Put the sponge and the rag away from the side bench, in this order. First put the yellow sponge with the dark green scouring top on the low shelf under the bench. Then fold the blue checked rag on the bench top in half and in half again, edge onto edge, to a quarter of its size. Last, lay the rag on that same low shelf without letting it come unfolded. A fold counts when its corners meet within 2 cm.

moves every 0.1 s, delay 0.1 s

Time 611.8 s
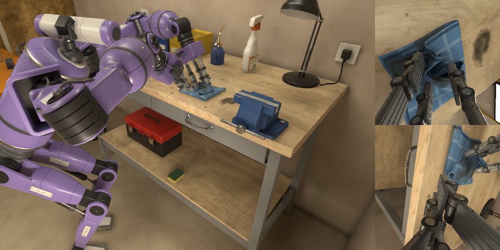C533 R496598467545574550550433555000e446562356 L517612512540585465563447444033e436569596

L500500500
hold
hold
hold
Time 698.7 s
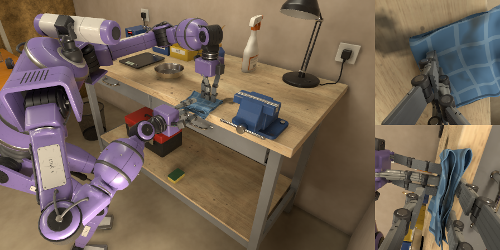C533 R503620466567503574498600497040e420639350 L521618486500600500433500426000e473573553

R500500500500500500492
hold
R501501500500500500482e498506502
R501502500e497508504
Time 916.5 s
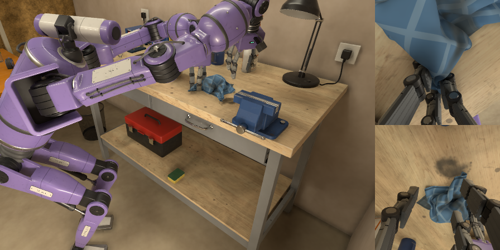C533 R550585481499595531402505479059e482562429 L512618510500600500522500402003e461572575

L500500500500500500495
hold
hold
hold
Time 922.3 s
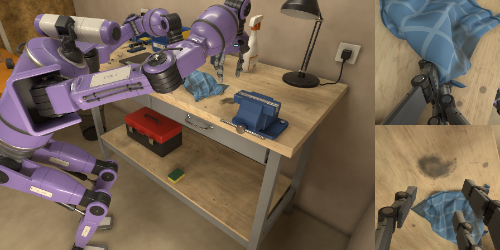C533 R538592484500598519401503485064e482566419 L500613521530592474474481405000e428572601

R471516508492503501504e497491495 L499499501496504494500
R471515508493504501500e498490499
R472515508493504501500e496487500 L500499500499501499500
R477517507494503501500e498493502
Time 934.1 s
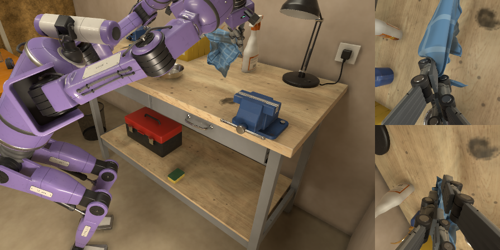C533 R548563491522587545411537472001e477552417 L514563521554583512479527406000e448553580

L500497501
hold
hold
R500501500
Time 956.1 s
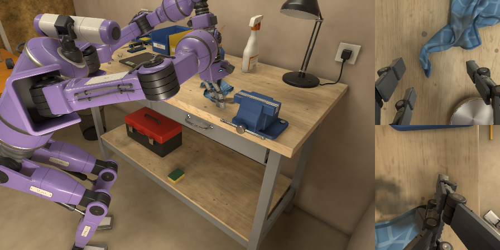C533 R530619472518597484416507446000e481566407 L523590548519595476452487413098e443569592

L487485480502514489521
L489487483501512491500
L492490487500509493500
L496495493
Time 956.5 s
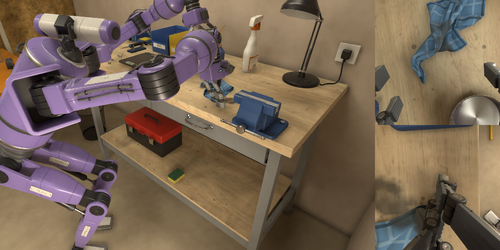C533 R530619472518597484416507446000e481566407 L518584541529592474435499424128e438568595

hold
L501500499500501500500
hold
L500501500
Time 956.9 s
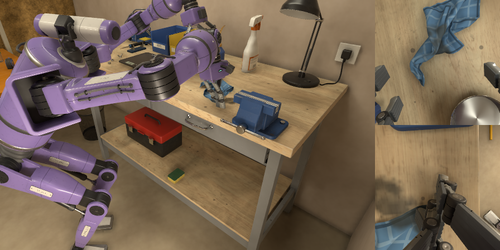C533 R530619472518597484416507446000e481566407 L517583539530591473433500426128e437568595

hold
R500503499
hold
R501504499
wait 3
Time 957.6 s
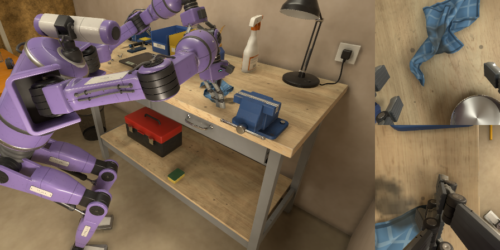C533 R530619472518597484416507446000e481566407 L517583539530591473433500426128e436568595

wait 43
L502503496500500501489
L503507491501500501469
L504512486501500502500
L504515484502500502460
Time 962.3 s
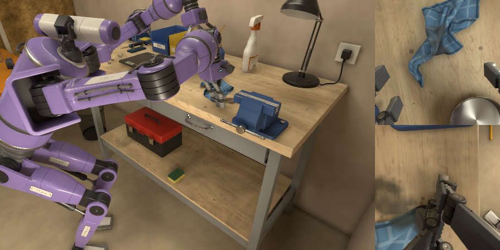C533 R530619472518597484416507446000e481566407 L517584538529592473433500426128e438568595

L505516483502500502460
L505515483502500502460
L505515483502500502460
L504515483502500502460
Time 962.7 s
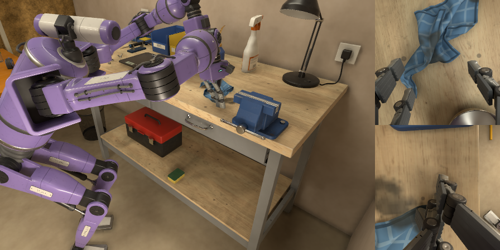C533 R530619472518597484416507446000e481566407 L519591530526594476433500426082e443570592

L504515483502500502471e510501492
L504515483502500502470
L505515483501500502500
L505515483501500502470
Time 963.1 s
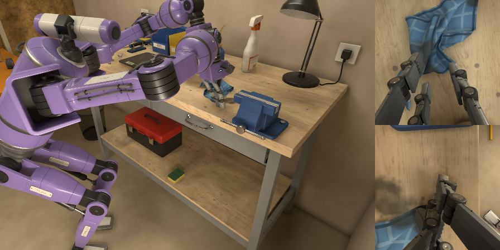C533 R530619472518597484416507446000e481566407 L520597523523595479433500426030e448571587

L504516485501500502500
L503517487502500501500
L502516492
L501515495
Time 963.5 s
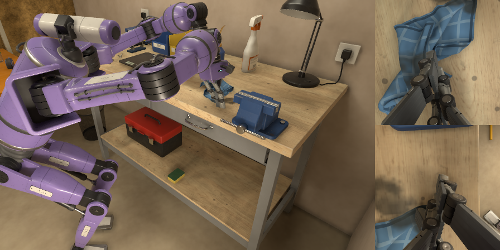C533 R530619472518597484416507446000e481566407 L522604516521596481433500426000e453574584

L501515498500500501500
L501515499
L501515500
L501515500
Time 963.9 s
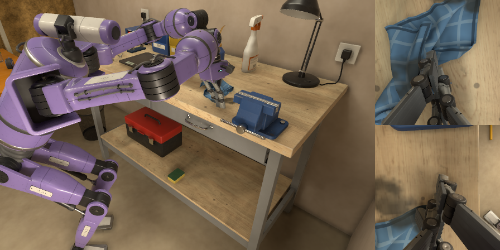C533 R530619472518597484416507446000e481566407 L522611515520596482433500426000e454576584

L500513500
L500509500e496500504
L501505500
hold
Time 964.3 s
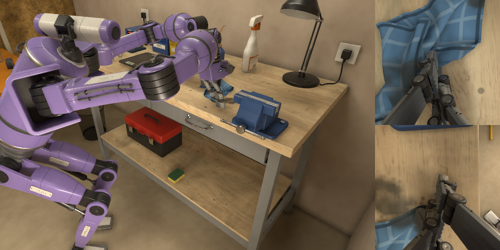C533 R530619472518597484416507446000e481566407 L522616515520596482433500426000e453578585

hold
hold
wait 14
L499502500
L496502500
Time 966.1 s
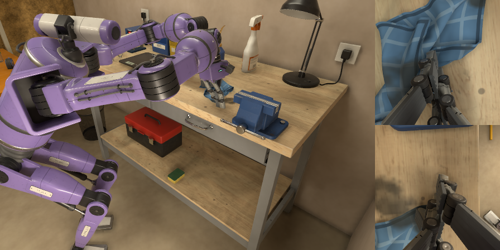C533 R530619472518597484416507446000e481566407 L522616515520596482433500426000e453578585

L492502500
L488502499
L486502500
L485502500
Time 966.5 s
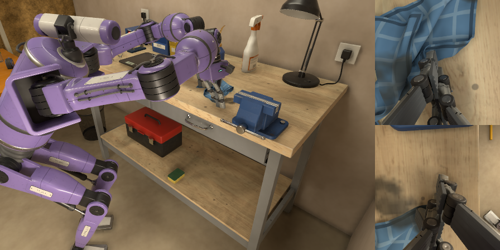C533 R530619472518597484416507446000e481566407 L518616515520596482433500426000e451578586

L485502500
L485502500
L485502500
L485503500
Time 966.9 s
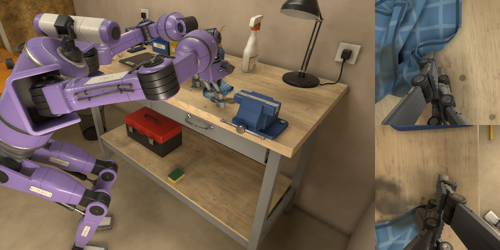C533 R530619472518597484416507446000e481566407 L511616515520596482433500426000e448577589

L485503499
L485502500
L485502500
L484502500
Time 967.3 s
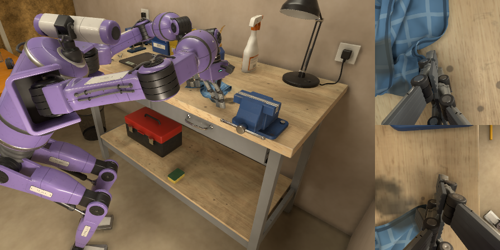C533 R530619472518597484416507446000e481566407 L505616515520596482433500426000e444577592

L484502500
L485502500
L485502500
L485502500
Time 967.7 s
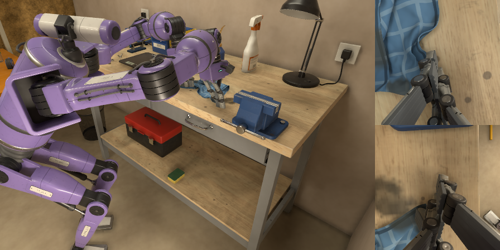C533 R530619472518597484416507446000e481566407 L498616515520596482433500426000e441576594

L485502499
L485502499
L486502500
L488502500
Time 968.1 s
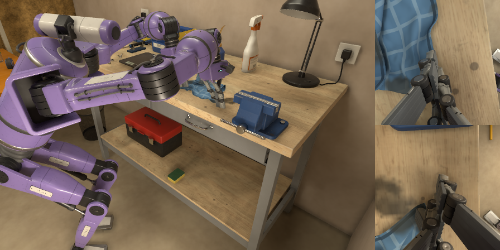C533 R530619472518597484416507446000e481566407 L491616515520596482433500426000e437575597

L492502500
hold
hold
hold
hold
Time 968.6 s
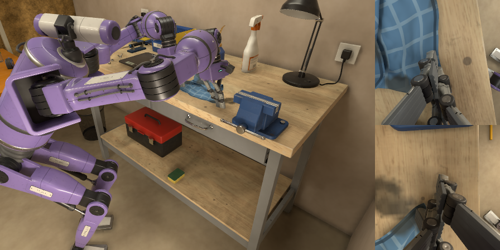C533 R530619472518597484416507446000e481566407 L489616515520596482433500426000e435574598

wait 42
R501503499
R500499499
R500493499
R501486500 L500501500
R501481502500499500510
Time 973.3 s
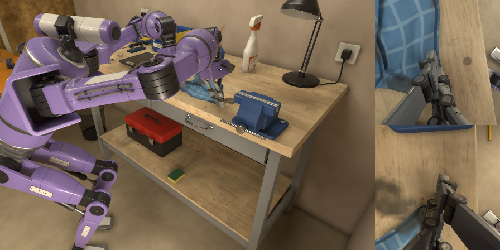C533 R530617472518597484416506446000e481566407 L489616515520596482433500426000e435574598

R502480504500499500509
R504480505500498499525
R506481508501497498500
R508482510502496498540 L500502500
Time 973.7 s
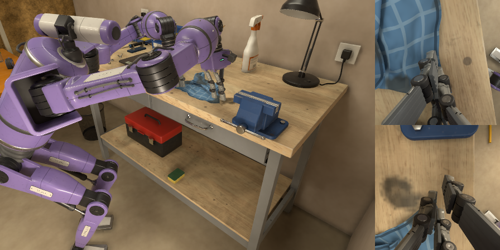C533 R532608473519597484418507444009e480562410 L489616515520596482433500426000e435574598

R509483511502496498500
R510483512501495498540 L500501500
R510484513501495498530
R510484512502495497529
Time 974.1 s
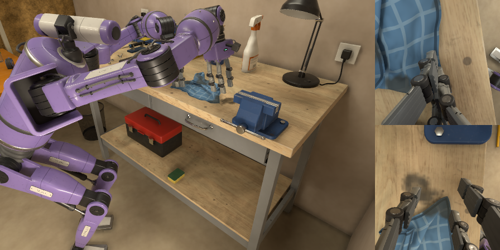C533 R536600479522597488422510438060e480559414 L489616515520596482433500426000e436574598

R509483512502495497500
R509483512502496497529
R510484513502496498500
R510483512502495498529
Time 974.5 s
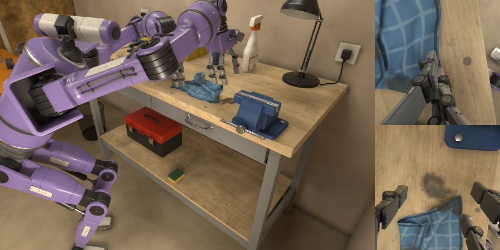C533 R540593484527596493427515434096e480556419 L489616515520596482433500426000e435574598

R509483512502495497500
R509484511501496497522
R508487510501496498500
R506490508501497498500
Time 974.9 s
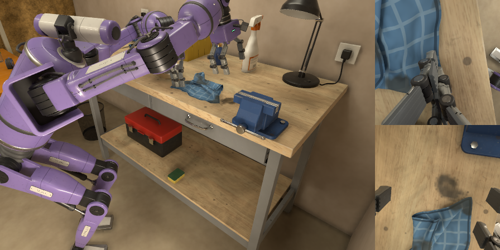C533 R544585489530595497432519429127e479554425 L489616515520596482433500426000e435574598

R503495504
hold
hold
hold
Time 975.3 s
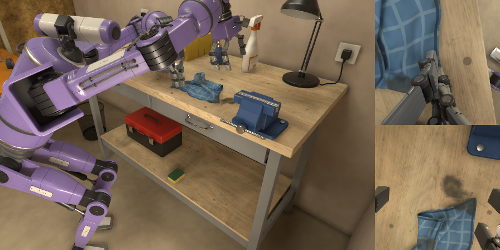C533 R545583491531595498434520428128e478552428 L489616515520596482433500426000e435574598

hold
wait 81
R496504500501500501489
R491508501502501502469
R487512502503503502500
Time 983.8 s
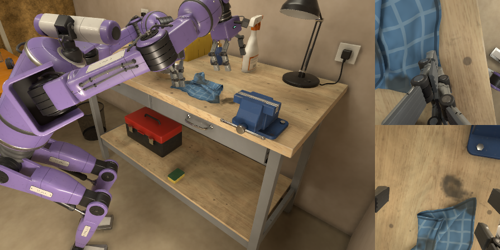C533 R544584491531595498434520428128e478553427 L489616515520596482433500426000e435574598

R483514502504503503460
R482515502504503504462
R482515502503503504461
R482516503503503504500
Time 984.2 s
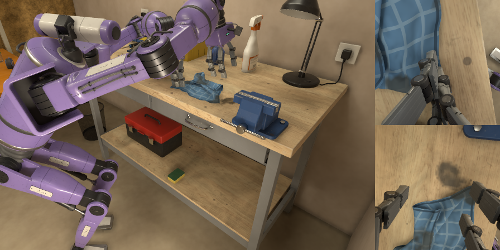C533 R537590491527596502430521432078e480556421 L489616515520596482433500426000e435574598

R482516503504503503471
R482516502504503503500
R481515503503503504469e500506489
R482515503503503504500e500505490
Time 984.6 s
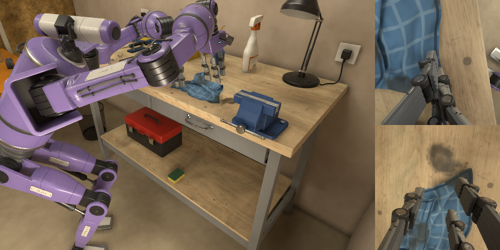C533 R529597493523597506426522437039e480560415 L489616515520596482433500426000e435574598

R483515503504503504470e501508490
R484516502504503504500e501507491
R487518501502502503500e501510491
R492517502502501502500e501509493
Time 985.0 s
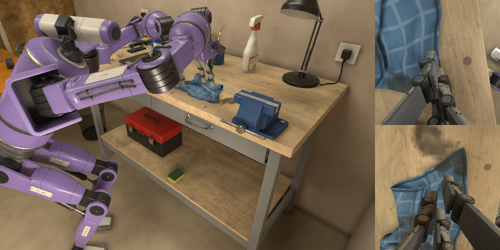C533 R521604494518598510421521442000e480563411 L489616515520596482433500426000e436575598

R496518502
R499517501
R500517501
R501516501
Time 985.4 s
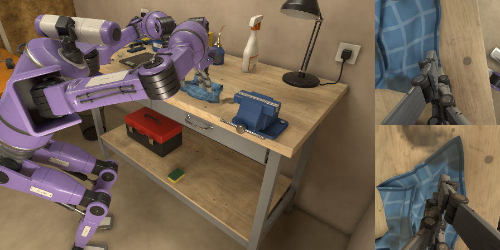C533 R519612495517598512421521443000e481566409 L489616515520596482433500426000e436575598

R503515502
R507509506501500499500
R511503509
R512500509501500499500 L500500500
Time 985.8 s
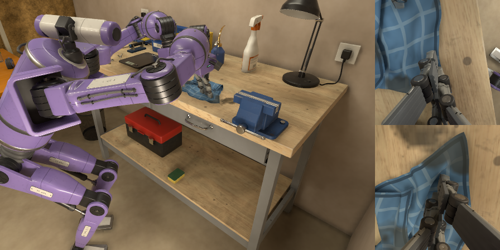C533 R520618496517598513421521443000e482569410 L489616515520596482433500426000e436575598

R512500509501500498500
R512500509 L500501500
R512500510501500499500
R512500510501500498500
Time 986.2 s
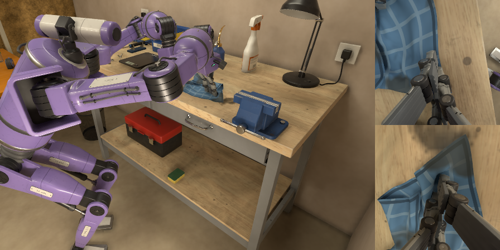C533 R526618500519597513421523443000e483570414 L489616515520596482433500426000e436575598

R512500510501500498500
R512500510501500498500
R512500509501500498500
R512500509502500498500
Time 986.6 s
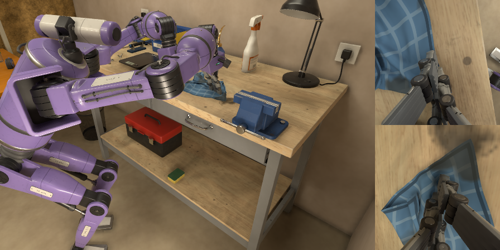C533 R531618504521597515422526443000e484571419 L489616515520596482433500426000e436575598

R512500509
R510500508
R507500506500500499500
R504500503
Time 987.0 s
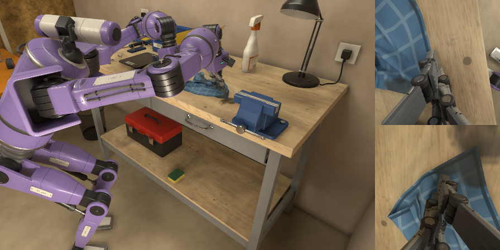C533 R536618508522596516422528444000e484571424 L489616515520596482433500426000e436575598

hold
hold
hold
hold
hold
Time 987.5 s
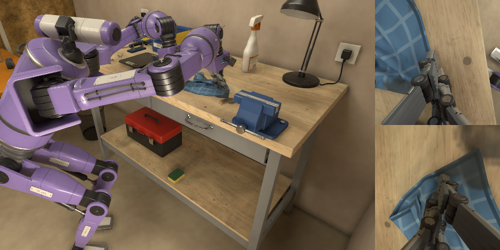C533 R537618509523596516422528444000e484571425 L489616515520596482433500426000e436575598

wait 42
R498496498
R496492495
R495490492499495501500
R495493491497490502500
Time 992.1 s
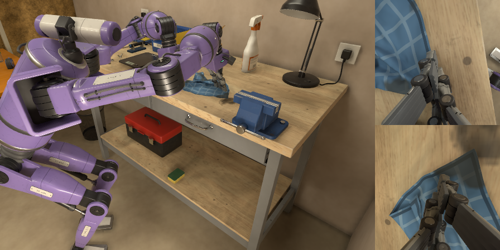C533 R536615507523596517423528443000e484571424 L489616515520596482433500426000e436575598

R496497490495486504500
R497500491494484504500
R498501492494484504500
R498501492493484504500
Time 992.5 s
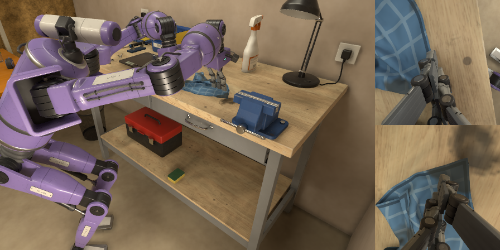C533 R534614503515598514436520426000e484570423 L489616515520596482433500426000e436575598

R498501491493484505500
R498502492494484505500
R499506494494487505500
R500509496494491504500
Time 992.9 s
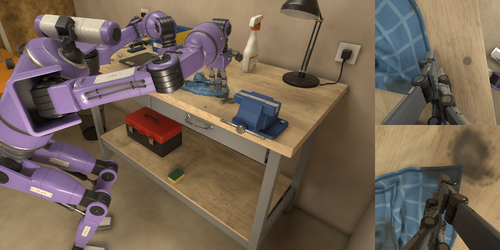C533 R533615500505600506455508411000e484570427 L489616515520596482433500426000e436575598

R500510499495494503500
R501508500496497503500
hold
R500501500
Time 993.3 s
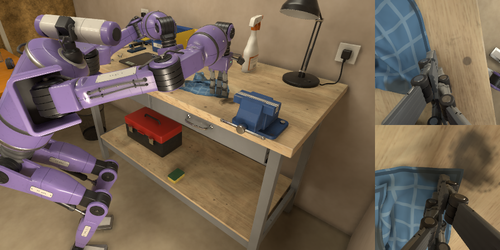C533 R533619499499600500462499407000e484571432 L489616515520596482433500426000e436575598

hold
hold
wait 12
R500502500
R499503499500501500500
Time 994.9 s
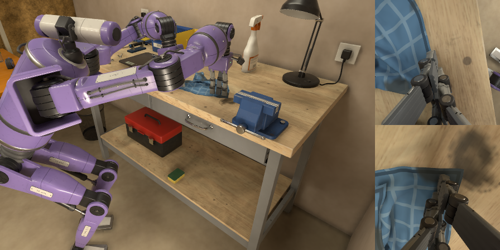C533 R533619499499600500462500408000e484571433 L489616515520596482433500426000e436575598

R498503496500502500500
R496504493500504500500
R495503490501506500500
R494503488501507500500
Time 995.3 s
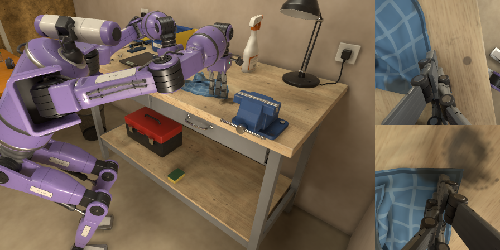C533 R532619497500600500458500409000e484571430 L489616515520596482433500426000e436575598

R494503488500507500500
R494503488500507500500
R494503488500507500500
R494503488500506500500
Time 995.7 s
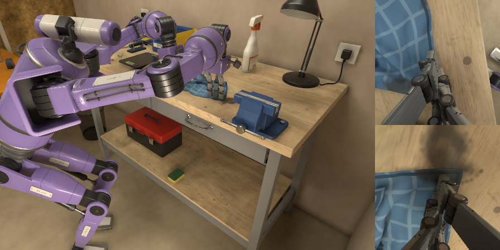C533 R529619492501600501448502414000e484571422 L489616515520596482433500426000e436575598

R493503489500506500500
R493503489500507500500
R494503488501507500500
R495503490503506498500
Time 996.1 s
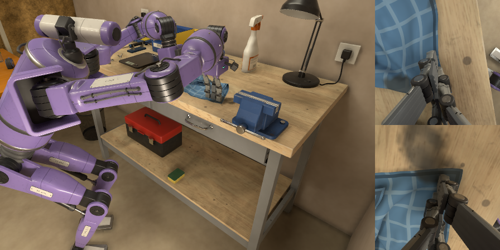C533 R526619488502600502440503420000e483571415 L489616515520596482433500426000e436575598

R496503492507504494500
R497503494510502491500
R498503496512501490500
R498504498511501491500
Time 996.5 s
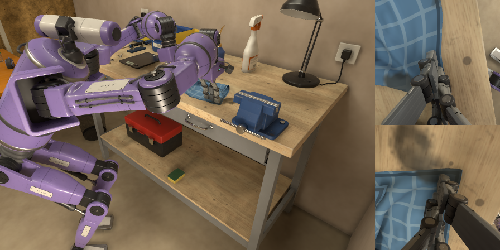C533 R525619485513598514437520425000e481572403 L489616515520596482433500426000e436575598

R499504498509501493500
R499504498505500496500
R500503499502500499500
hold
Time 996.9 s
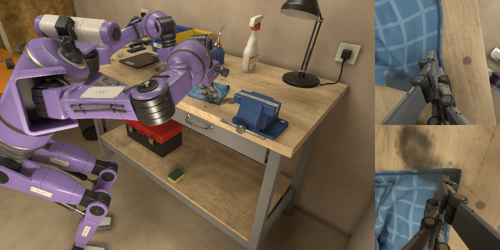C533 R524619484523594525439534428000e478575393 L489616515520596482433500426000e436575598

hold
hold
R500504500
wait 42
L500496500
L500490500
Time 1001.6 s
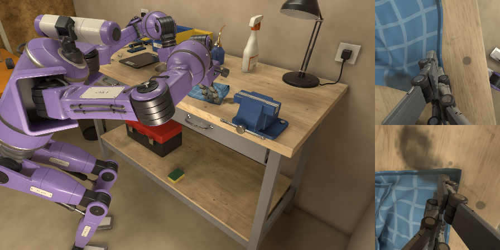C533 R524619484523594525439534428000e478575392 L489616515520596482433500426000e436575598

L502485500
L503482501500500500512e501492498
L505481505
L508481509501500500531
